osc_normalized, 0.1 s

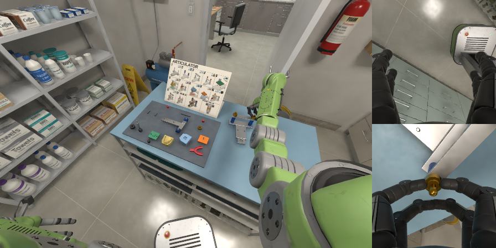R 588 -530 80, 2 -6 -100, 95 31 0, 16, tips 17 -16 132, 18 16 130, -18 3 130, -18 -3 128. L 202 462 87, 0 0 -100, 0 -100 0, 126, tips 18 74 147, 18 -74 147, -18 -74 147, -18 74 147. Base. Head -10 50. Camera 108 -14 694, 63 -11 -77, -17 -98 0

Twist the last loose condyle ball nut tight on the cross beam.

[-0.007, 0.000, -0.001, 0.002, 0.000, -0.064, 1.00, 0.000, 0.000, 0.000, 0.000, 0.000, 0.000, 0.000, 0.000, 0.000, 0.000, 0.000, 0.000, 0.000, 0.000, 0.000, 0.000, 0.000, 0.000, -1.00, 0.000, 0.000, 0.000, 0.000, 0.000, 0.000, 0.000, 0.000, 0.000, 0.000, 0.000, 0.000, 0.000, 0.000, 0.000, 0.000, 0.000]
